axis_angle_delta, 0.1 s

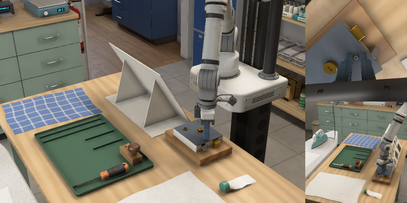R 383 297 82, 0 1 -100, 59 81 1, 14. Base. Camera 1240 1314 933, -46 -75 -47, -84 54 -2

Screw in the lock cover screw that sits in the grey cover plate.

position: 0.0 0.0 0.0; rotation: 0.01 -0.02 1.00 29.0
